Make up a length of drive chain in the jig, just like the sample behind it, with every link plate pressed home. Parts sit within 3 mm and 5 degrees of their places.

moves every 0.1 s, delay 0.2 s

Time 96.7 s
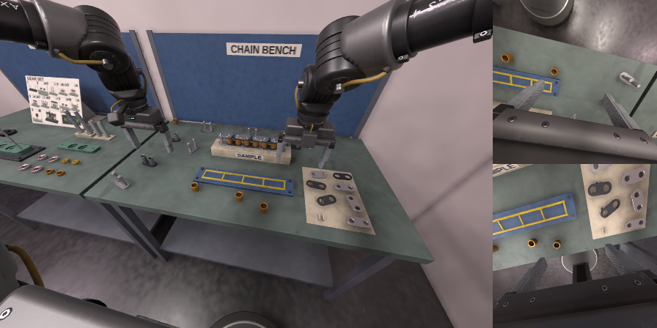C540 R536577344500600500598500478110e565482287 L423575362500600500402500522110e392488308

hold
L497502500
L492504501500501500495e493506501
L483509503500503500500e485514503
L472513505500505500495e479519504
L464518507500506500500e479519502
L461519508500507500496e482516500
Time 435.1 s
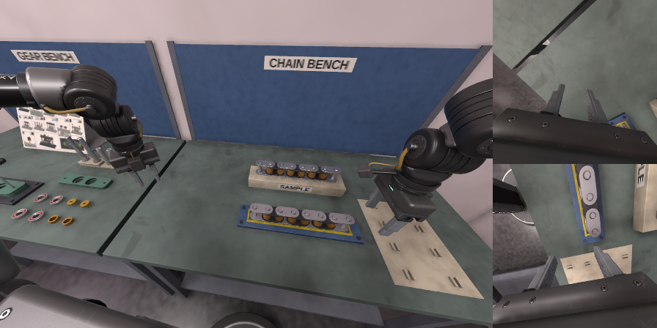C540 R581594309500600499516501599070e627507273 L418598347500600500586500551039e370514311

done
